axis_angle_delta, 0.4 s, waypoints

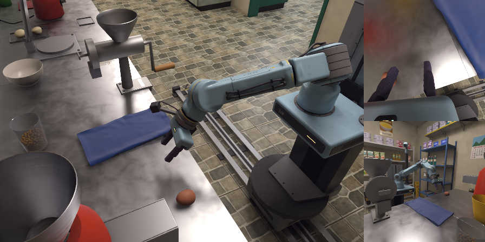R 776 85 102, 59 -11 -80, -22 -98 -2, 57. Base. Camera 972 630 711, -31 -67 -67, -91 41 0

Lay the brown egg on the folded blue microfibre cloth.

position: -1.1 12.2 -2.3; rotation: 0.08 1.00 -0.01 7.4
base: 0.0 0.0 0.0
